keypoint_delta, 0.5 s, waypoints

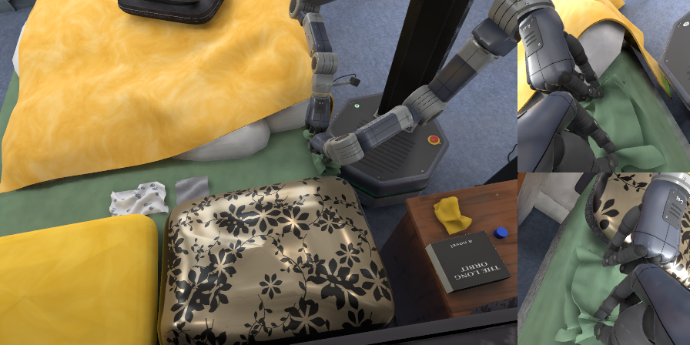R 98 960 688, -10 99 -2, -11 -3 -99, 0, tips 11 38 123, 17 51 124, 7 45 63, -10 43 56, -22 42 51. L 107 960 596, -10 99 -1, 28 1 -96, 0, tips 14 -31 123, 18 -45 124, 6 -45 63, -10 -43 56, -22 -42 51. Camera 1013, -10 86 49, 99 12 0

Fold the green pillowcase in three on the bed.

R497471500501501504501501495t506518493i504482491m500500501r499500500l501500500 L501471498t503481494i503519490m500500500r500500500l500500500
